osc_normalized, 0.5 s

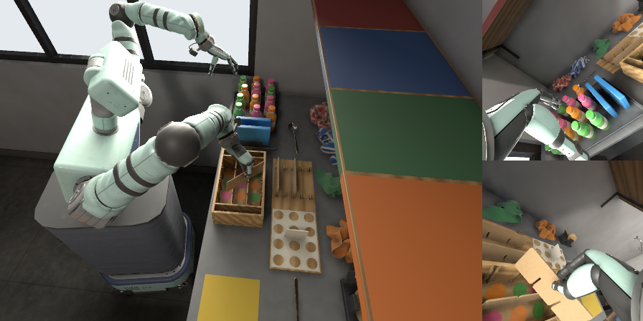R 511 -64 937, 9 -10 -99, 62 -77 14, 0, tips 14 34 104, 18 44 106, 2 43 105. L 446 341 1052, 0 0 -100, -100 0 0, 81, tips 13 10 103, 18 -89 104, 3 -90 105. Base. Camera 455 -589 1645, 5 63 -77, 100 -6 1

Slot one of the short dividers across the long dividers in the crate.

[-0.051, -0.074, -0.020, 0.003, 0.002, -0.533, 0.99, 0.000, 0.000, 0.000, -0.001, -0.007, -0.002, -0.001, -0.003, -0.003, 0.000, 0.000, 0.000, 0.000, 0.000, 0.000, -1.00, 0.000, 0.000, 0.000, 0.000, 0.000, 0.000, 0.000, 0.000, 0.000, 0.000, 0.000, 0.000]
